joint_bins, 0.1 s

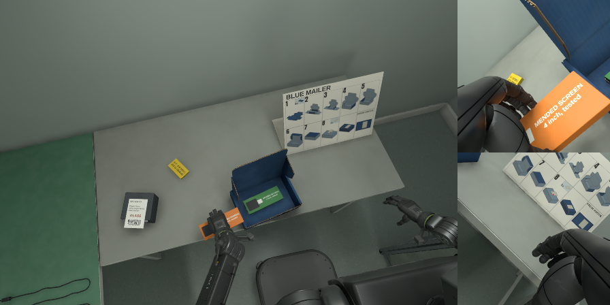R joints -50 49 1 121 21 -23 24, 274 -301 883, 7 10 -99, 97 21 9, 76, tips 13 -5 105, 18 84 105, 4 84 105, -10 84 102, -23 83 88. L joints -32 55 -7 123 4 -50 61, 355 346 916, 6 2 -100, -97 -22 -7, 53, tips 13 -8 104, 18 -74 106, 4 -74 105, -10 -74 102, -23 -69 92. Torso joints 887. Base. Camera 182 321 1947, 40 -5 -92, -19 -98 -3

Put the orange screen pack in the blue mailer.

128 128 128 128 128 128 128 240 128 128 128 128 128 128 128 128 128 128 128 128 128 128 128 139 113 114 132 117 113 123 122 128 128 128 128 128 128 128 128 128 128 128 128 128 128 128 128 128 128 128
